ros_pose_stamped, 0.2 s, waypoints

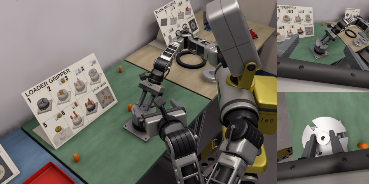R 411 -74 142, 32 51 -80, 85 -53 0, 31. L 342 223 424, 37 -88 -30, -92 -40 5, 110. Base. Camera 306 822 990, 11 -76 -64, -99 -13 -1
right_pose: {position: {x: 0.4110, y: -0.0743, z: 0.1422}, orientation: {x: -0.829, y: -0.459, z: -0.280, w: 0.152}}
right_gripper: {position: 0.0314}
left_pose: {position: {x: 0.3420, y: 0.2232, z: 0.4235}, orientation: {x: 0.683, y: -0.429, z: 0.483, w: 0.341}}
left_gripper: {position: 0.1100}
base: {forward: 0.0000, left: 0.0000, turn_left: 0.000}

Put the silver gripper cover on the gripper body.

right_pose: {position: {x: 0.4108, y: -0.0750, z: 0.1379}, orientation: {x: -0.828, y: -0.458, z: -0.282, w: 0.154}}
right_gripper: {position: 0.0211}
left_pose: {position: {x: 0.3419, y: 0.2232, z: 0.4235}, orientation: {x: 0.682, y: -0.429, z: 0.484, w: 0.341}}
